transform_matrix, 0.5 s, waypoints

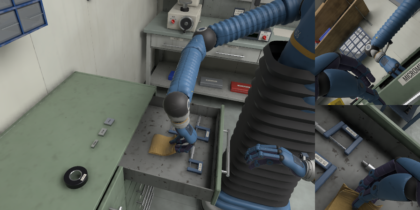R 485 381 33, 38 -15 -91, -92 1 -39, 5, tips 15 26 144, 24 45 143, 6 46 142, -11 44 138. L 217 448 101, 84 0 -54, -54 -1 -84, 39, tips 15 -14 144, 22 -69 142, 6 -69 142, -10 -69 137. Camera 428 1007 702, 18 -77 -61, -96 -26 5
right matrix: -0.067 -0.923 0.380 0.485 -0.988 0.008 -0.154 0.381 0.139 -0.386 -0.912 0.033; gripper: 0.005; thumb: 0.015 0.026 0.144; index: 0.024 0.045 0.143; middle: 0.006 0.046 0.142; ring: -0.011 0.044 0.138
left matrix: 0.003 -0.539 0.842 0.217 -1.000 -0.007 -0.001 0.448 0.007 -0.842 -0.539 0.101; gripper: 0.039; thumb: 0.015 -0.014 0.144; index: 0.022 -0.069 0.142; middle: 0.006 -0.069 0.142; ring: -0.010 -0.069 0.137

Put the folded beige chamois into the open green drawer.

right matrix: -0.062 -0.936 0.347 0.480 -0.988 0.008 -0.155 0.381 0.142 -0.352 -0.925 0.037; gripper: 0.003; thumb: 0.015 0.031 0.145; index: 0.023 0.050 0.142; middle: 0.006 0.051 0.141; ring: -0.011 0.052 0.137
left matrix: 0.004 -0.539 0.842 0.217 -1.000 -0.008 0.000 0.448 0.007 -0.842 -0.539 0.100; index: 0.022 -0.068 0.142
